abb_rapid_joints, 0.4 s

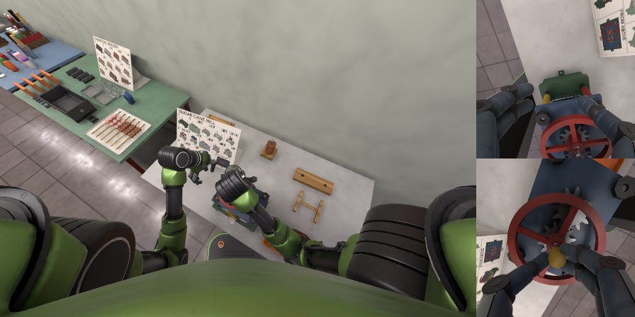R joints -53 -5 133 -32 -99 -141, 337 15 288, 1 -1 -100, -100 0 -1, 11, tips 0 -15 145, 12 14 146, -12 12 146. L joints -5 -8 137 27 -97 148, 398 146 291, -2 0 -100, 67 -74 -1, 55, tips 0 37 145, 12 -35 146, -12 -36 146. Torso joints 705. Base. Head 0 60. Camera 99 0 954, 50 0 -87, 0 -100 0
T_ROB_R: MoveAbsJ [-52.5,-4.8,132.6,-31.8,-99.0,-141.0], vmax, fine, tool0;
T_ROB_R: g_MoveTo 10.8;
T_ROB_R: Set_thumb [0.0,-14.9,145.0];
T_ROB_R: Set_index [11.5,14.1,146.4];
T_ROB_R: Set_middle [-11.5,12.1,146.3];
T_ROB_L: MoveAbsJ [-4.6,-8.4,137.1,26.8,-97.2,147.8], vmax, fine, tool0;
T_ROB_L: g_MoveTo 55.1;
T_ROB_L: Set_thumb [0.0,36.7,145.1];
T_ROB_L: Set_index [11.5,-35.4,146.1];
T_ROB_L: Set_middle [-11.5,-35.6,146.1];
Set_torso [705.2];
Set_base [0.0,0.0,0.0];
Set_head [-0.1,59.9];

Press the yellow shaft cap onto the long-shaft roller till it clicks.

T_ROB_R: MoveAbsJ [-52.3,-5.5,131.9,-31.6,-97.6,-140.3], vmax, fine, tool0;
T_ROB_R: g_MoveTo 0.0;
T_ROB_R: Set_thumb [0.0,-0.9,139.0];
T_ROB_R: Set_index [11.5,0.3,140.7];
T_ROB_R: Set_middle [-11.5,2.1,142.4];
T_ROB_L: MoveAbsJ [-4.6,-8.4,137.1,26.7,-97.2,147.8], vmax, fine, tool0;
T_ROB_L: g_MoveTo 56.3;
T_ROB_L: Set_thumb [0.0,37.0,145.1];
T_ROB_L: Set_index [11.5,-35.7,146.1];
T_ROB_L: Set_middle [-11.5,-36.6,146.1];
Set_head [0.0,59.9];
